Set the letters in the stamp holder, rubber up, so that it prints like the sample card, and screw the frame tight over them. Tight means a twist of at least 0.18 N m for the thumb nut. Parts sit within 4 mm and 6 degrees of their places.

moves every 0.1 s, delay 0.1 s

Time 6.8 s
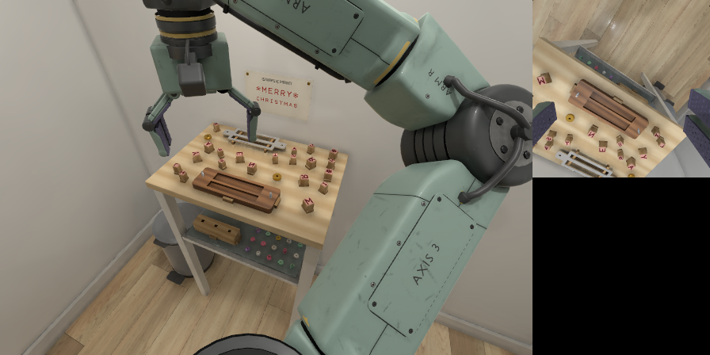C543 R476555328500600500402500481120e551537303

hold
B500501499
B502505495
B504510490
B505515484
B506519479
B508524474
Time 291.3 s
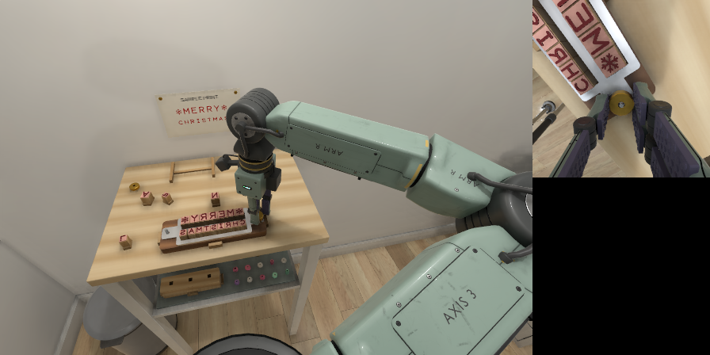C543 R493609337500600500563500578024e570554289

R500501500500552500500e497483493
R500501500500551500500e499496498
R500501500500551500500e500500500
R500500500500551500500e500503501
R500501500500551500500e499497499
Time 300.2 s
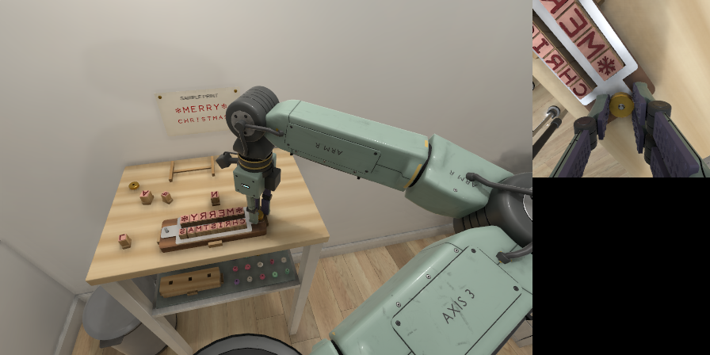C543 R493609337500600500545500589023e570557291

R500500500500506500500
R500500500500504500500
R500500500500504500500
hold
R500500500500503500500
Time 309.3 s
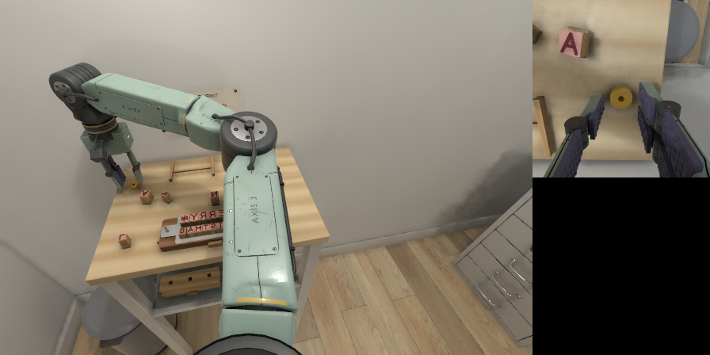C543 R407610367500600500402500479036e490563335

R500506501
R500506501
R500506501501500501503
R500506501501500501503
R500505501500500500503
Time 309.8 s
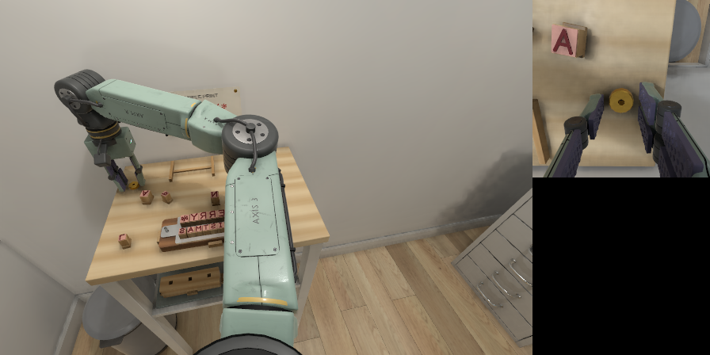C543 R407613367499600500402499480039e491564335

R500504500500500500495
R500504500
hold
hold
hold
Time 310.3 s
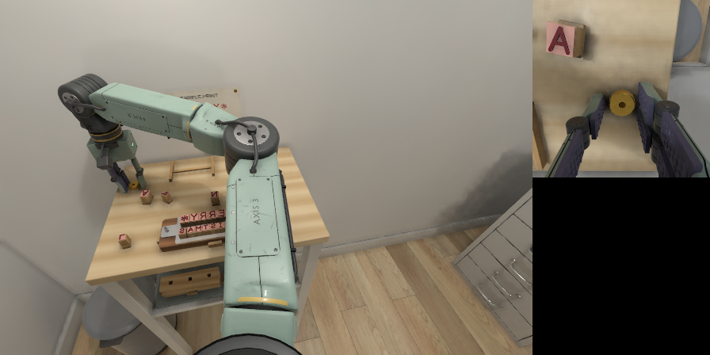C543 R407615367499600500402499480034e491565336

R500500499500499500488
hold
R500500500
hold
hold
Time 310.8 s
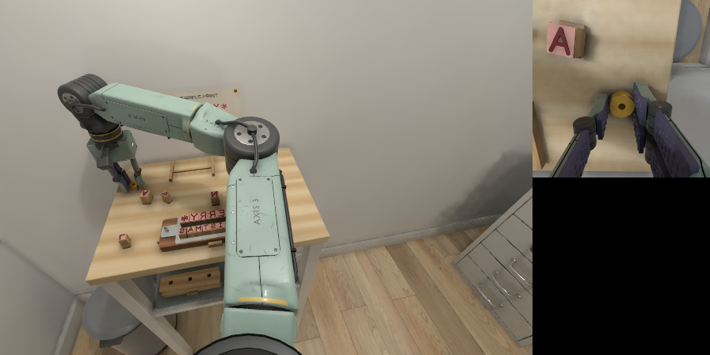C543 R407615367499600500402500479024e491565336

R500500500500501500497
hold
hold
R500497500
R499494500
R499490500
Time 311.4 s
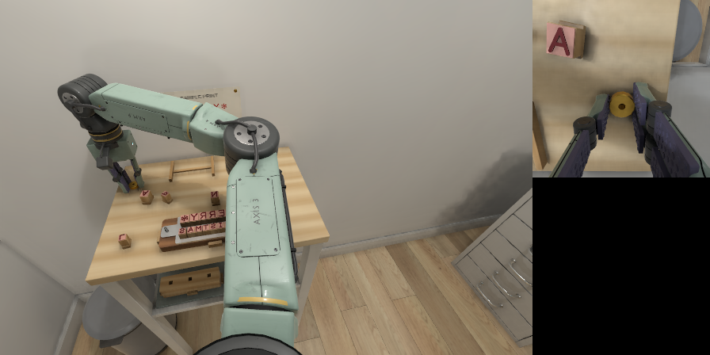C543 R407614367499600500402499480024e491564335

R500487499
R502486499
R504486497
R506486494
R509486490
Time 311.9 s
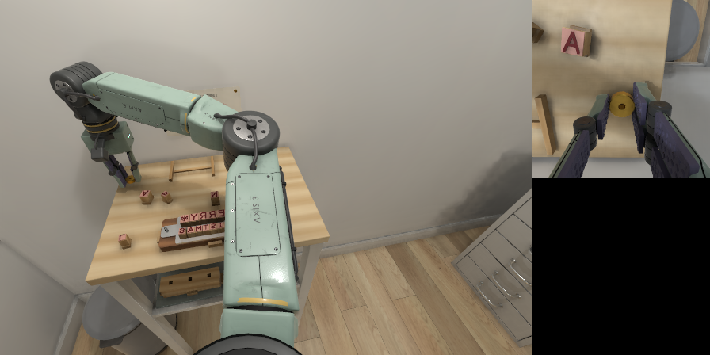C543 R408606365499600500402499480024e492561335

R512489487
R515493484
R518496480
R521498478499500499500
R521499477
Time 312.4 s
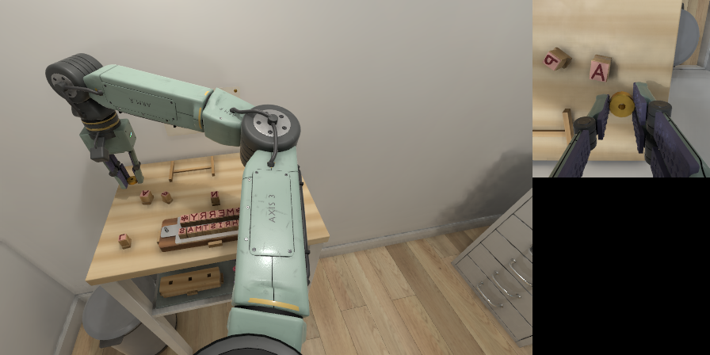C543 R417603356500600501402500480024e503559334

R520499477
R520499478
R520499479
R521499477
R521499476
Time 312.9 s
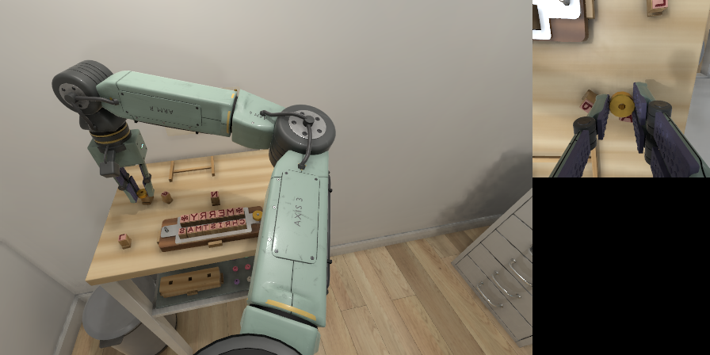C543 R427602345500600501402500479024e516558332

R521499476
R520499477
R520499477
R519500478
R517502481
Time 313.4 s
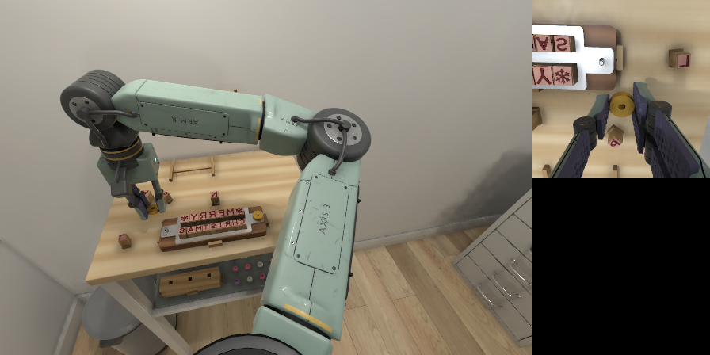C543 R438602332500600501402500479024e528558328

R512503487
R508503491
R505503494
R503503496
R502503497
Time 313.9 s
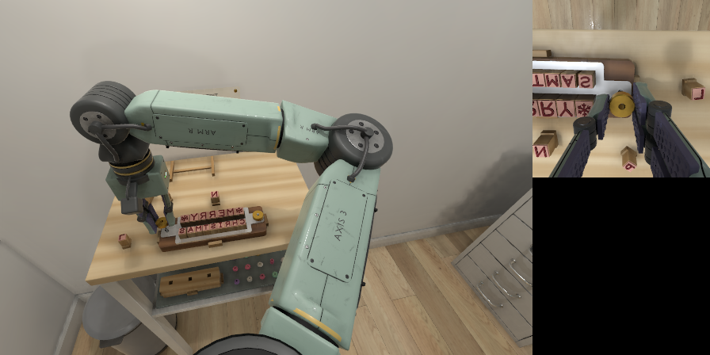C543 R443603327500600500402500480024e532559326

hold
hold
hold
R499500501
hold
R499501502
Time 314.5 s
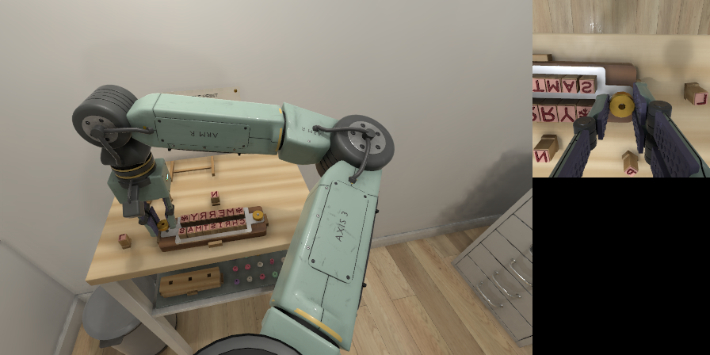C543 R443604326500600500402500480024e532559326

R499501502
R499501501
R499502500
R500502500
hold
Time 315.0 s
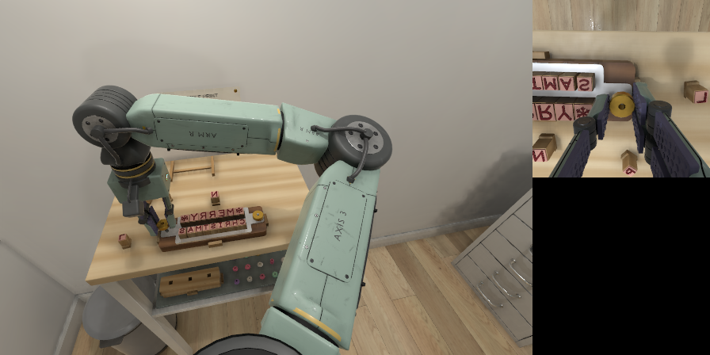C543 R443605327500600500402500479024e532560326

hold
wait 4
R500501500
hold
R500501500
R500501500
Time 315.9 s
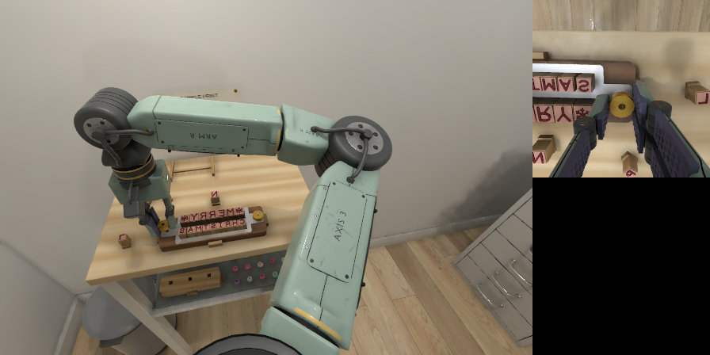C543 R443605327500600500402500480024e532560326

R500502500
hold
R500501500
R500501500
R500502500
hold
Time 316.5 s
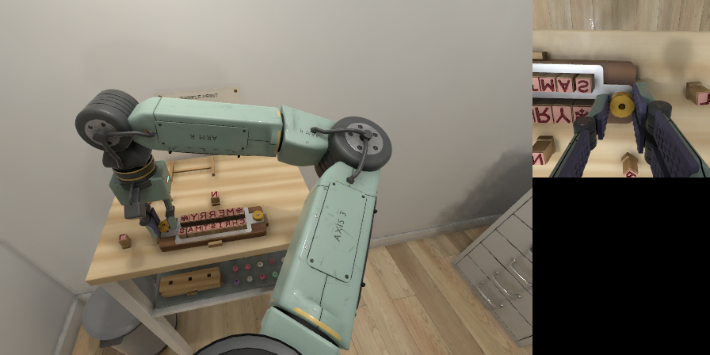C543 R443606327500600500402500480024e532560326

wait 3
R500500500
R500501500
hold
R500502500
hold
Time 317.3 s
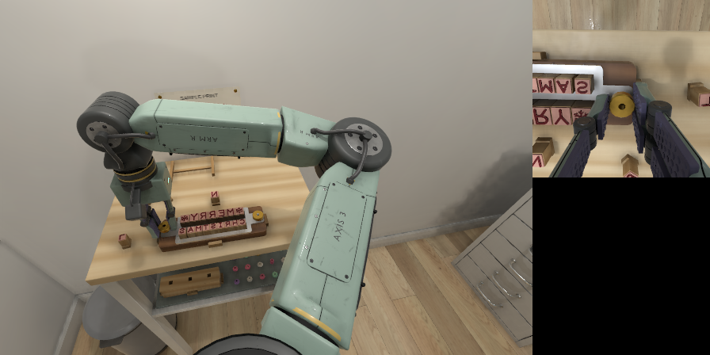C543 R443607327500600500402500479024e532561327

R500501500
R500501500
hold
R500501500
R500502500
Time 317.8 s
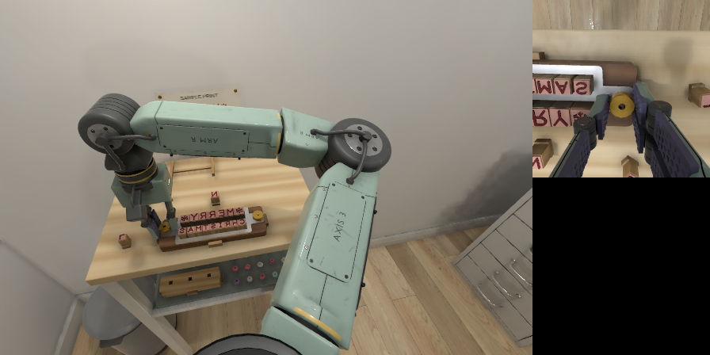C543 R443608327500600500402500480024e532561327

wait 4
R500500500
R500501500
R500502500
R500503500500502500500
R500502500500510500500
R500502500500516500500
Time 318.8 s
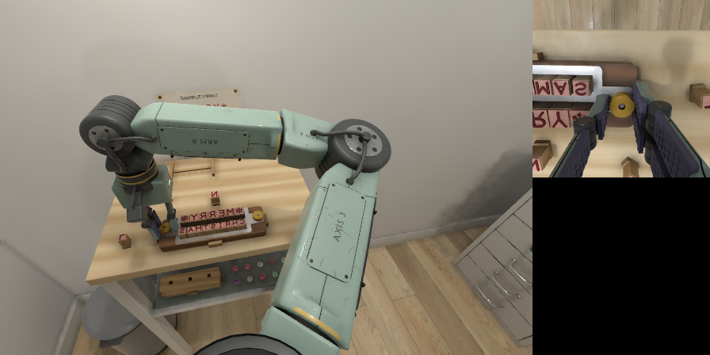C543 R443608327500600500401500485024e532561327

R500502500500519500500
R500501500500519500500
R500501500500519500500
R500502500500519500500
R500502500500519500500
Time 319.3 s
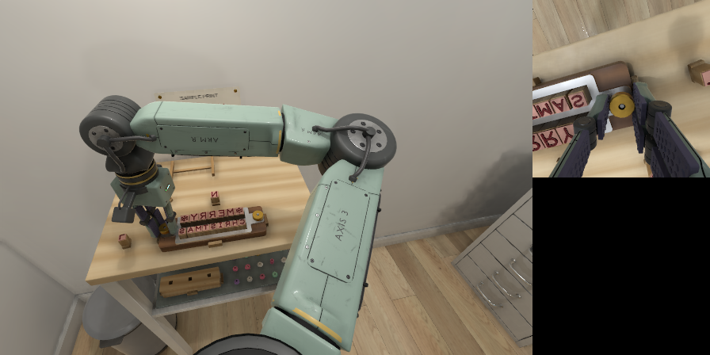C543 R443608327500600500402500520024e533557325

R500501500500519500500
R500501500500519500500
R500501500500519500500
R500501500500519500500
R500502500500519500500
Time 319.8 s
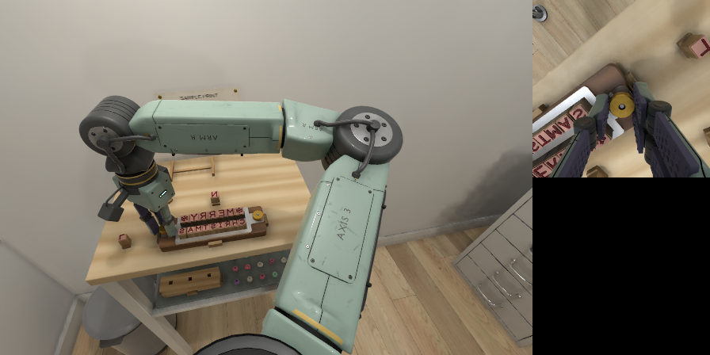C543 R443608327500600500413500549024e533554324

R500502500500519500500
R500501501500519500500
R500501501500519500500
R500501501500519500500
R500501500500518500500
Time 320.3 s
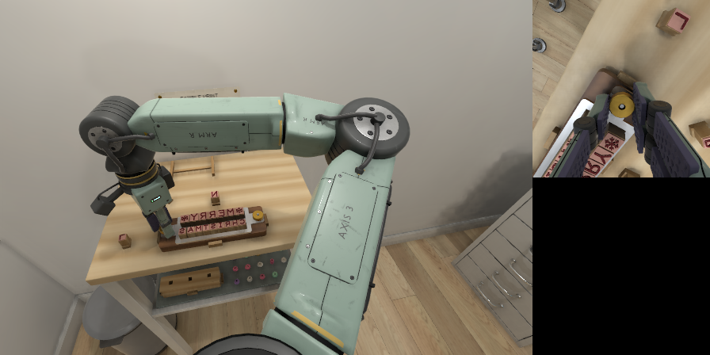C543 R443608327499600500435499576024e533550322

R500501500500519500500
R500502501500519500500
R500501501500519500500
R500501501500519500500
R500501501500518500500
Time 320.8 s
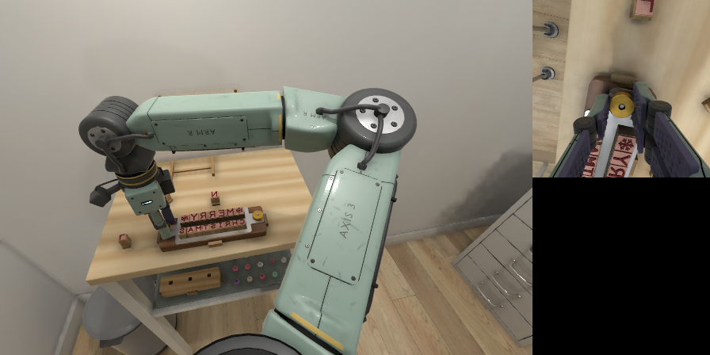C543 R443608327500600500465499594024e533546321

R500501500500518500500
R500502501500516500500
hold
R500501501500502500500
hold
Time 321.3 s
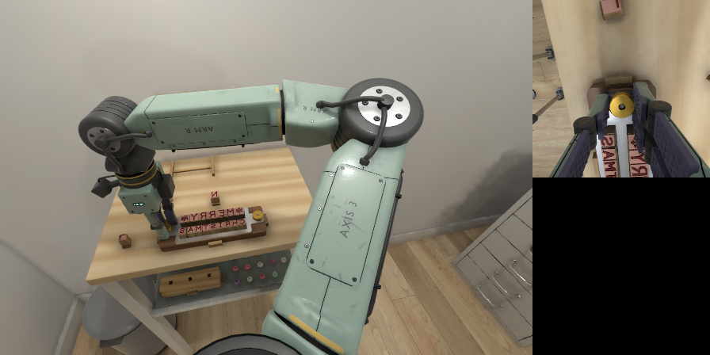C543 R443608327499600500489500599024e533543320

hold
R500500500
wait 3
R500500500500500500506
hold
hold
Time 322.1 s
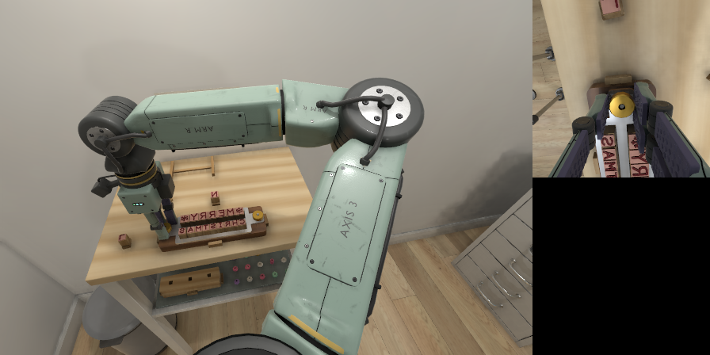C543 R443608327499600500489500599030e533543319

hold
R500500500500497500500e500506503
R500501501500487500500e501522510
R500502501500475500500e500528512
R500501501500463500500
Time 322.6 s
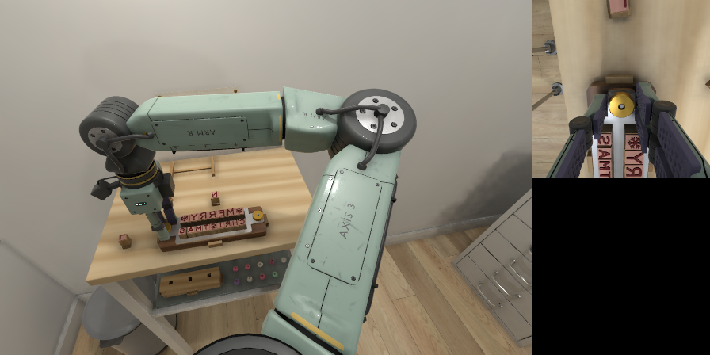C543 R443609327499600500471500596030e533550322

R500500500500455499500
R500500500500452499500e498509504
R500500500500452500500e499509503
R501500500500451500500e499513504
R500500500500452500500
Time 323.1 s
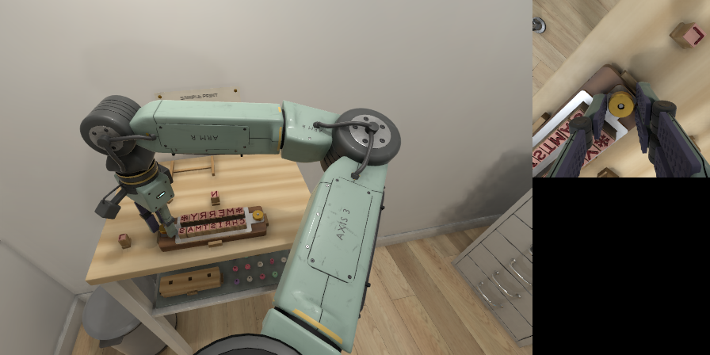C543 R443608327500600500408500539030e533557325

R499500500500450500500
R500500500500450500500e498511504
R500501499501451500500e499506502
R500500499501452500500e500496499
R500500500500452500500e500495499
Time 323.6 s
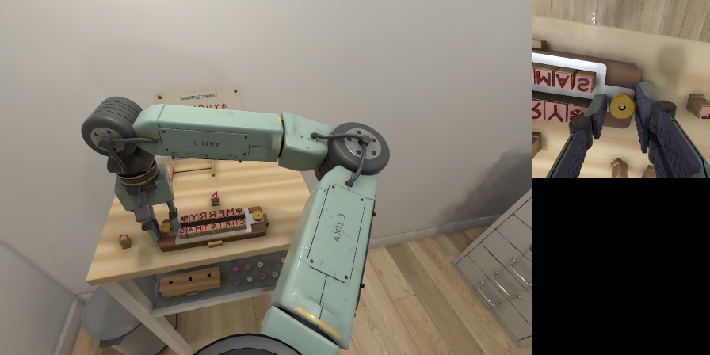C543 R443609327500600500413500450030e532562327

R501500500500454500500
R500500500500463500500
R499500500500474500500
R500500500500486500500
hold
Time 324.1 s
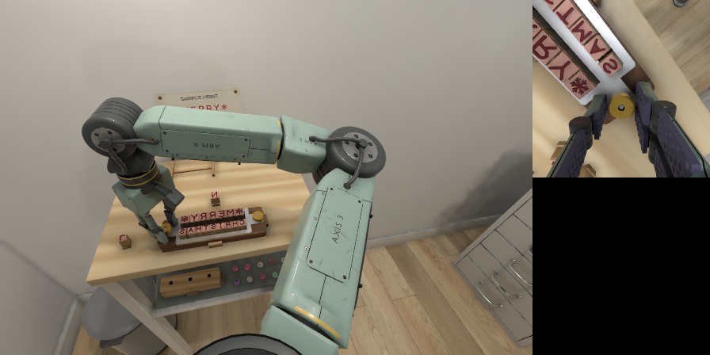C543 R443609327499600500457500410030e532566328

hold
R500500500500501500492
hold
hold
hold
hold
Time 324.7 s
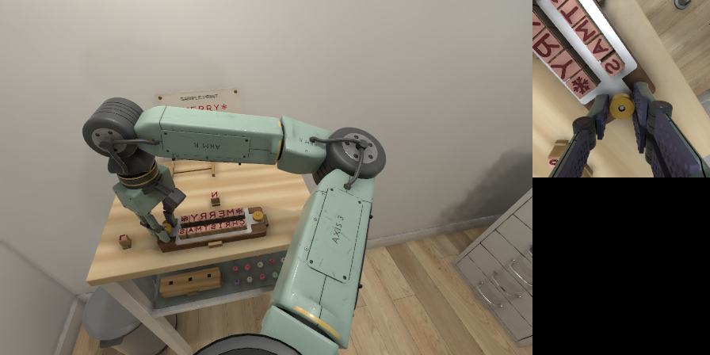C543 R443609327499600500456500410024e532566328

hold
R500500500500512500497
R499500500500525500500
R500500499500537499500
R500500499500544500500
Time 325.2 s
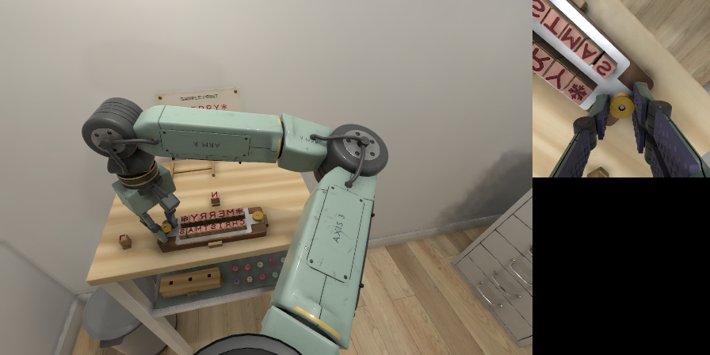C543 R443609327500600500429500430024e532562327

R500500500500547500500
R500500500500548500500
R500500501500549500500
R500500501500549500500e501479492
R500500501500549500500e501478491
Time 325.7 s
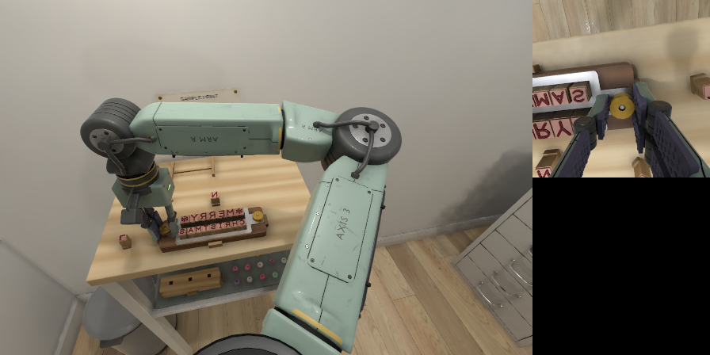C543 R443609327500600500401500511024e533553324

R500500500500549500500e500490496
R500500500500548500500e500499500
R500500500500549500500e500498499
R500500500500549500500e500502500
R500500501500548500500e500498499
